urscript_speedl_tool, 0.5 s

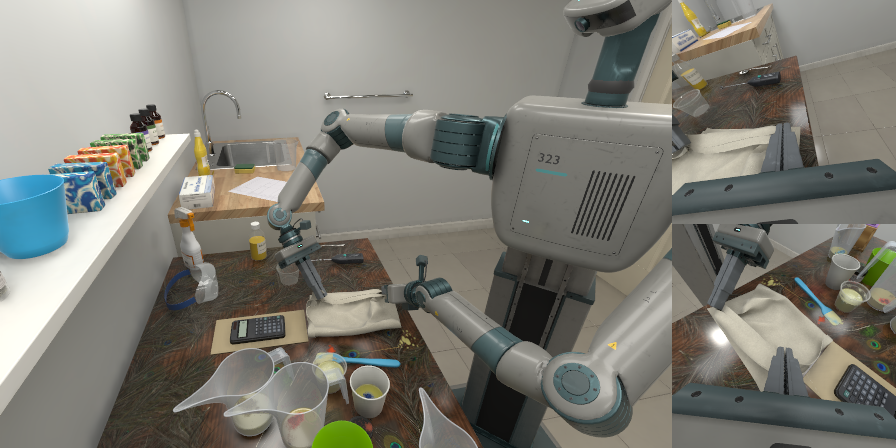R -46 656 808, 48 74 -46, -69 0 -72, 3. L 154 677 852, -30 56 77, 95 14 27, 1. Camera 1508, 0 46 89, 100 0 0

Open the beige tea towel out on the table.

speedl(in_tool([0.000, 0.000, 0.000, 0.00, 0.00, 0.00]), a=5) # right
rq_move(252) # right
speedl(in_tool([0.024, 0.045, 0.013, 0.03, 0.13, 0.00]), a=5) # left
rq_move(255) # left
